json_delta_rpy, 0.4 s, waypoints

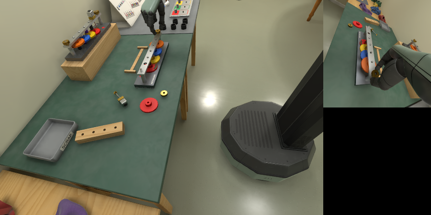R 689 -106 921, -1 0 -100, 52 85 -1, 15, tips 20 33 149, 21 80 150, 8 53 79, -13 51 70. Base. Camera 450 665 1310, 24 -58 -78, -97 -20 -15

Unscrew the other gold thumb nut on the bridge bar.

{"arm": {"position": {"x": 0.3, "y": 0.7, "z": -0.2}, "rotation": {"roll": -0.2, "pitch": -0.4, "yaw": -35.8}, "thumb": {"thumb_x": 0.1, "thumb_y": -0.2, "thumb_z": 0.0}, "index": {"index_x": 0.0, "index_y": -0.4, "index_z": -0.1}, "middle": {"middle_x": 0.0, "middle_y": 0.0, "middle_z": 3.4}, "ring": {"ring_x": 0.0, "ring_y": -1.0, "ring_z": 2.5}}, "base": {"forward": 0.1, "left": 0.0, "turn_left": -0.1}}
